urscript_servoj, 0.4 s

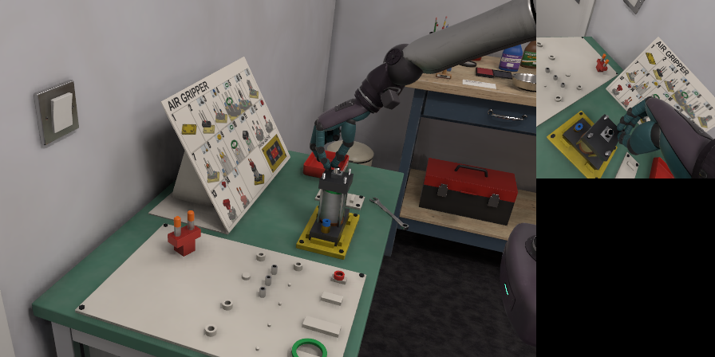R joints 10 10 -7 111 37 31 -56, 512 -62 150, 0 0 -100, 98 22 0, 0, tips 15 39 124, 24 54 125, 6 55 124, -10 43 56, -22 42 51. Torso joints 634. Base. Camera 344 881 588, 27 -85 -46, -94 -33 6
servoj([0.1809, 0.1707, -0.1138, 1.9425, 0.6420, 0.5414, -0.9861])
rq_move(254)
set_thumb([0.015, 0.039, 0.124])
set_index([0.024, 0.054, 0.125])
set_middle([0.006, 0.055, 0.124])
set_ring([-0.010, 0.043, 0.056])
set_little([-0.022, 0.042, 0.051])
set_torso([0.634])
set_base([0.000, 0.000, 0.0000])

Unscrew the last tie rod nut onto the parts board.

servoj([0.3494, 0.2973, -0.0302, 1.7793, 0.7637, 0.9160, -1.5682])
rq_move(255)
set_thumb([0.016, 0.046, 0.122])
set_index([0.023, 0.051, 0.124])
set_middle([0.006, 0.053, 0.124])
set_ring([-0.011, 0.043, 0.056])
set_little([-0.021, 0.041, 0.051])
set_base([0.000, 0.000, -0.0001])
